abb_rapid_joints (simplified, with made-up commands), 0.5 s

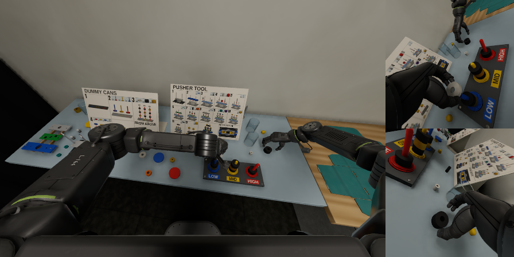R joints 67 62 -101 57 144 -52 -96, 506 -430 44, 0 0 -100, 46 89 0, 53, tips 12 6 105, 20 72 105, 5 72 106, -8 34 56, -18 32 50. L joints 67 13 -92 111 35 -71 60, 405 -116 143, -1 0 -100, -74 67 0, 31, tips 13 -16 104, 20 -59 105, 5 -60 105, -8 -35 47, -18 -35 43. Torso joints 836. Base. Head 0 50. Camera 131 -2 652, 64 0 -77, 0 -100 0
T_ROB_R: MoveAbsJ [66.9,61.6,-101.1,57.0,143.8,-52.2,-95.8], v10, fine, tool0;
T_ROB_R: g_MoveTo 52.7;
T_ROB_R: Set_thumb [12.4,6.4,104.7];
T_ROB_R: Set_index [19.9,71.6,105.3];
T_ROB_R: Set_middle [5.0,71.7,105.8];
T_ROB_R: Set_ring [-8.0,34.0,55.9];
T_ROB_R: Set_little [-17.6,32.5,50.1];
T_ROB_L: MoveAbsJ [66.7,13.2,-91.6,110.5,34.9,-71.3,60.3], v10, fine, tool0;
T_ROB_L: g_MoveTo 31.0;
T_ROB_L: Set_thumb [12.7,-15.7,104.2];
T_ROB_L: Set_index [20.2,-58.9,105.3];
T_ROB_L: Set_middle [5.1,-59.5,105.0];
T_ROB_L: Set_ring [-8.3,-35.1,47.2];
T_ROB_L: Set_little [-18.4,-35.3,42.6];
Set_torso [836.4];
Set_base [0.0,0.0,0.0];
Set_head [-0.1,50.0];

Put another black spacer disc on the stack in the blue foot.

T_ROB_R: MoveAbsJ [67.0,61.6,-101.2,57.3,143.7,-51.9,-95.6], v10, fine, tool0;
T_ROB_R: Set_thumb [12.4,6.5,104.7];
T_ROB_R: Set_index [19.9,71.8,105.3];
T_ROB_R: Set_middle [4.9,71.5,105.8];
T_ROB_R: Set_ring [-8.0,33.9,55.4];
T_ROB_R: Set_little [-17.5,32.5,50.2];
T_ROB_L: MoveAbsJ [64.7,-2.0,-93.5,94.7,34.1,-66.7,56.6], v200, fine, tool0;
T_ROB_L: g_MoveTo 16.5;
T_ROB_L: Set_thumb [13.6,-30.7,101.3];
T_ROB_L: Set_index [19.0,-51.8,103.7];
T_ROB_L: Set_middle [5.0,-53.1,103.3];
T_ROB_L: Set_ring [-8.3,-35.3,47.2];
T_ROB_L: Set_little [-18.1,-35.3,42.5];
Set_torso [837.3];
Set_base [-0.1,-0.2,0.0];
